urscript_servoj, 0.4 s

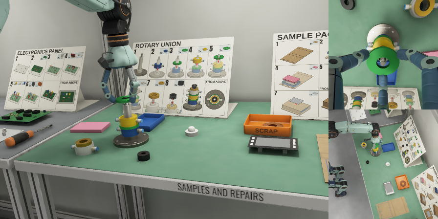R joints 3 23 76 0 71 -63, 537 -27 141, 0 0 -100, 50 87 0, 54, tips 0 -36 146, 31 17 146, -30 17 146. Torso joints 193. Camera -226 -483 352, 88 39 -28, 38 -92 -9
servoj([0.0493, 0.3961, 1.3256, 0.0063, 1.2389, -1.0988])
rq_move(158)
set_thumb([0.000, -0.036, 0.146])
set_index([0.031, 0.017, 0.146])
set_middle([-0.030, 0.017, 0.146])
set_torso([0.193])

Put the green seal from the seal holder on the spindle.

servoj([0.0519, 0.4001, 1.3397, 0.0077, 1.2203, -1.1020])
rq_move(184)
set_thumb([0.000, -0.023, 0.142])
set_index([0.015, 0.007, 0.140])
set_middle([-0.016, 0.007, 0.141])
